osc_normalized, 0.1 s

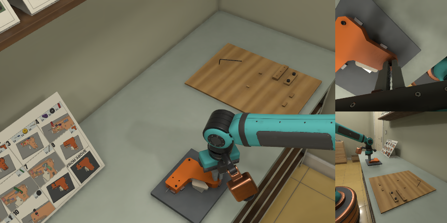R 446 262 52, 0 -1 -100, -24 -97 1, 6. Camera -66 717 1060, 60 -34 -73, -53 -85 -4

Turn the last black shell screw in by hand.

[0.000, 0.000, 0.000, -0.001, 0.002, -0.073, 0.94]
